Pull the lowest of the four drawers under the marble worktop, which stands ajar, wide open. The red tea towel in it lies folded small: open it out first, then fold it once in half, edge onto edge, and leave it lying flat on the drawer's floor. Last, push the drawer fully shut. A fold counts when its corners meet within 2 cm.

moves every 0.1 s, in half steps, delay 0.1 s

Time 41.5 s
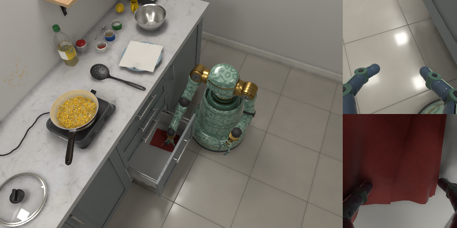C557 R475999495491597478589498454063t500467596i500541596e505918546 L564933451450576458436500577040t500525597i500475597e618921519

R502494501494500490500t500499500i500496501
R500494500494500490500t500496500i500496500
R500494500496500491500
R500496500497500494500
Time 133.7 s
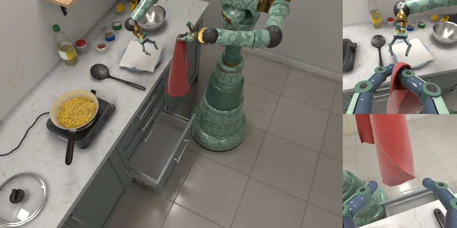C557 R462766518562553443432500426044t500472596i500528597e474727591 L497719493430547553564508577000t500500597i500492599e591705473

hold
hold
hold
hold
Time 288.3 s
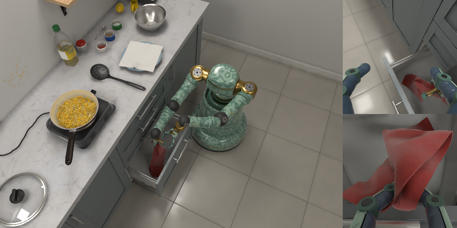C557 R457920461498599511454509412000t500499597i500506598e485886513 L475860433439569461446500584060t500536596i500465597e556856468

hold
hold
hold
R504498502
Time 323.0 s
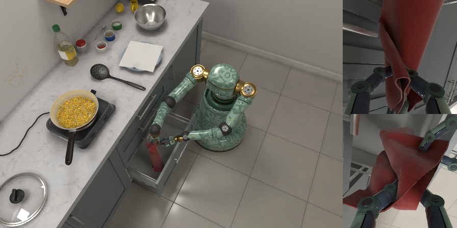C557 R455902452491600498599509492000t500499597i500506599e479873512 L464913457406531485521516404000t500503597i500492597e566886469

hold
hold
hold
hold
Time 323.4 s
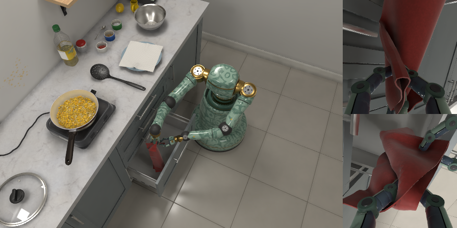C557 R455902452491600498599509492000t500499597i500506599e479873512 L464913457406531485521516404000t500503597i500492597e566886469

hold
hold
hold
hold
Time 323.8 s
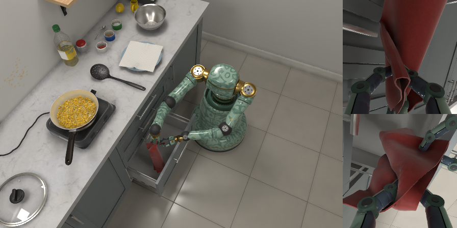C557 R455902452491600498599509492000t500499597i500506599e479873512 L464913457406531485521516404000t500503597i500492597e566886469

hold
hold
hold
hold
hold
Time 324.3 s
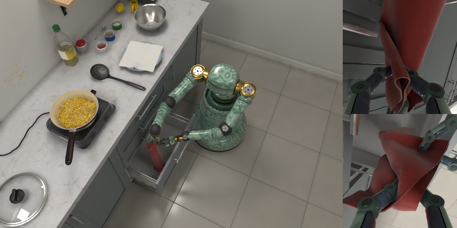C557 R455902452491600498599509492000t500499597i500506599e479873512 L464913457406531485521516404000t500503597i500492597e566886469

hold
hold
hold
hold
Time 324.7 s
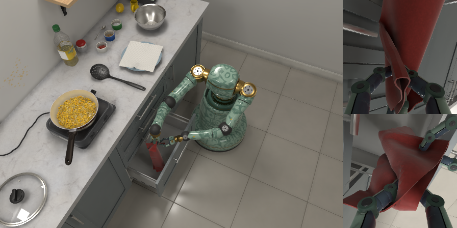C557 R455902452491600498599509492000t500499597i500506599e479873512 L464913457406531485521516404000t500503597i500492597e566886469

hold
hold
hold
hold
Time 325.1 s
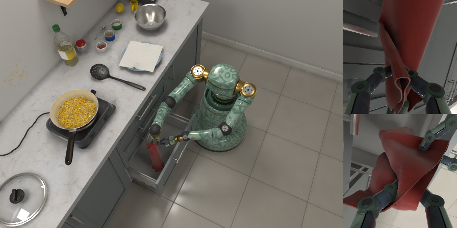C557 R455902452491600498599509492000t500499597i500506599e479873512 L464913457406531485521516404000t500503597i500492597e566886469

hold
hold
hold
R502498501496506498500 L503498499496502500500
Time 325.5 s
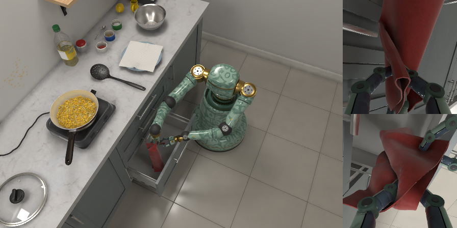C557 R455902452491600498599509492000t500499597i500506599e479873512 L464913457406531485521516404000t500503597i500492597e566886469

R500498500493514496500e497494501 L504496497490502497500
R498498499493522496500 L505496498485504494500
R498498499492526494500 L506496497483504493500
R498498499490530493500 L506496497481504492500
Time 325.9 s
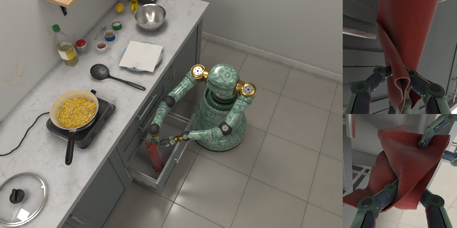C557 R455902452494600493597504477000t500499597i500507599e479873513 L465913456407533484519506402000t500503597i500492597e566884468

R498500499490532493500 L506494497477504492500
R498498499489534492500 L507494495475504491500
R498498499487538491500 L506492492475504491500
R496500498487540491500 L508492493473506490500
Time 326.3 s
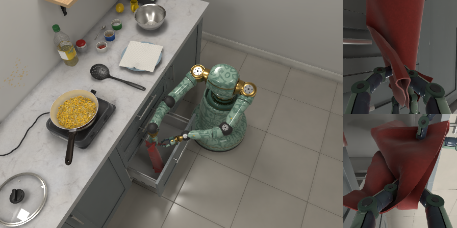C557 R454903451498599486588495452000t500500597i500507599e478875514 L466912455409536481515487402000t500503597i500493597e566880466

R496500498487542491500 L508490493472506490500
R496498498485544490500 L506488492470506489500
R495498497485544490500 L506488492470506489500
R495498497485546490500 L507488490470506489500
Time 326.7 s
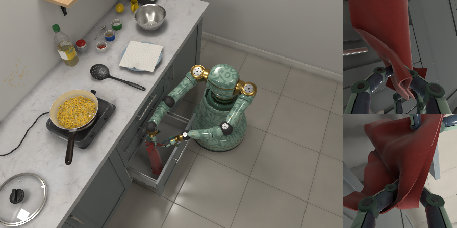C557 R452903450499597476567483428000t500500597i500507599e478877516 L467910453411539477509465407000t500503597i500493597e566875464

R497500496485546490500 L507486488470506489500
R497500496485546490500 L507486488470506489500
R495500497483546489500 L505486487470506489500
R495498497483546489500 L503486486470506489500
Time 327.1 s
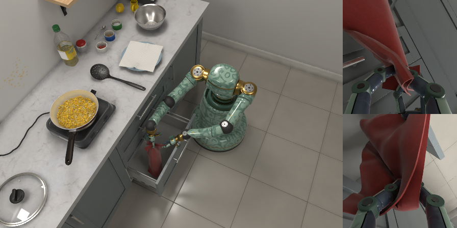C557 R451903449497594466537469412000t500500597i500506599e478881518 L468908450414541472501444417000t500503597i500493597e565868463

R497498496485544490500 L502486483469506490500
R497500496485544490500 L502486483469506490500
R497498496485542490500 L501486485472504490500
R496498498487540491500 L499486484473504490500
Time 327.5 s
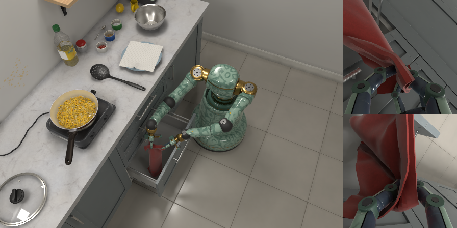C557 R449904447492590457504457410000t500500596i500507599e479885520 L467906446416541466492427432000t500503597i500493597e563863463

R496498498489538492500 L499486484473504490500
R497500496489536492500 L499488484476504490500
R497500496489534492500 L499490486478504491500
R499498497490530493500 L499490486479504493500
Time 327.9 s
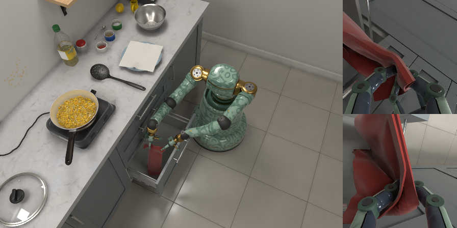C557 R448904446485587453476451416000t500500597i500507599e481888520 L467903442418541461484417447000t500503597i500493597e560860465

R498498499491526495500 L498490487482504495500
R498498499491524495500 L499490488485504494500
R500498500493520496500 L499492493487502495500
R500498500496510498500
